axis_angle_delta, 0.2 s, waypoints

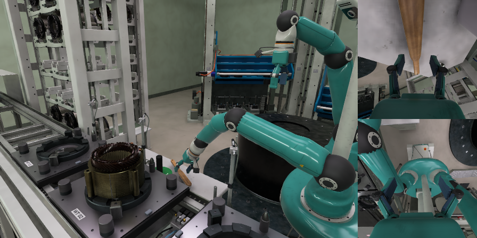R 300 53 1270, 0 0 -100, 0 -100 0, 96. L 706 148 776, 49 5 -87, 48 82 32, 61. Camera 32 948 1430, 62 -71 -33, -75 -66 0

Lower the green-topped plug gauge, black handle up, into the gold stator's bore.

right position: 0.0 0.0 0.0
left position: -0.8 0.7 2.0; rotation: 0.88 0.23 -0.41 8.6; gripper: 6.6
